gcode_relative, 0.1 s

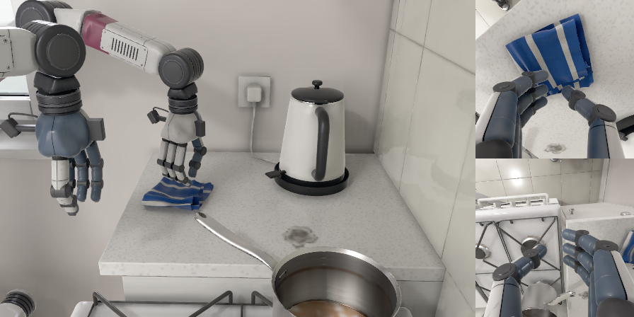R 575 -189 1063, 1 0 -100, 0 100 0, 22, tips 0 -21 145, 23 19 146, 0 19 146, -23 19 147. L 710 79 974, -1 0 -100, 58 81 -1, 20, tips 0 20 145, 23 -18 147, 0 -18 147, -23 -18 147. Camera 843 -807 1416, -2 91 -41, 100 2 0

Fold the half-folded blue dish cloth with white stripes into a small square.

T1 G91 G1 X0.0 Y0.0 Z0.0 A0.0 B0.0 C0.0 S21.7
T2 G91 G1 X1.8 Y-2.8 Z-0.2 A0.0 B0.0 C3.3 S20.0
